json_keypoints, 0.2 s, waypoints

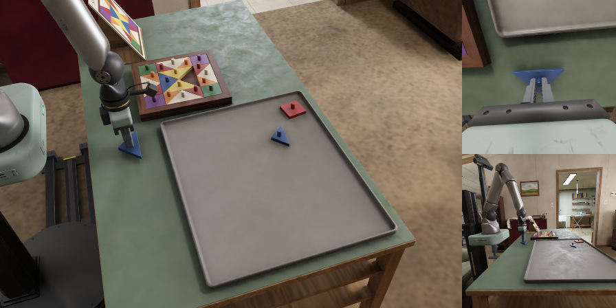R 350 -75 35, 0 0 -100, 0 -100 0, 11. Base. Camera 394 -947 800, 18 68 -71, 95 -30 -5
{"arm": {"points": [349.6, -74.7, 155.0, 350.1, -59.3, 35.0, 350.2, -90.2, 35.0]}, "base": [0.0, 0.0, 0.000]}

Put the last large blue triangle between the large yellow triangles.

{"arm": {"points": [350.0, -74.4, 176.0, 350.0, -64.8, 56.0, 350.3, -84.8, 56.0]}, "base": [0.0, -0.4, 0.000]}
